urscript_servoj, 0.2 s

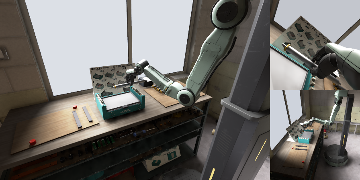R joints -25 9 105 -19 -65 22, 646 211 172, 27 1 -96, 96 6 27, 16, tips 19 38 148, 30 73 150, 8 73 149, -14 52 67. Torso joints 697. Base. Camera -350 574 633, 83 -34 -44, -38 -92 -1
servoj([-0.4419, 0.1579, 1.8325, -0.3402, -1.1370, 0.3825])
rq_move(219)
set_thumb([0.019, 0.038, 0.148])
set_index([0.030, 0.073, 0.150])
set_middle([0.008, 0.073, 0.149])
set_ring([-0.014, 0.052, 0.067])
set_torso([0.697])
set_base([0.000, 0.000, 0.0000])

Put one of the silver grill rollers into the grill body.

servoj([-0.5256, 0.2119, 1.7620, -0.4048, -1.1464, 0.4668])
rq_move(251)
set_thumb([0.020, 0.055, 0.143])
set_index([0.029, 0.064, 0.147])
set_middle([0.007, 0.065, 0.146])
set_ring([-0.014, 0.051, 0.067])
set_base([0.000, 0.000, 0.0002])
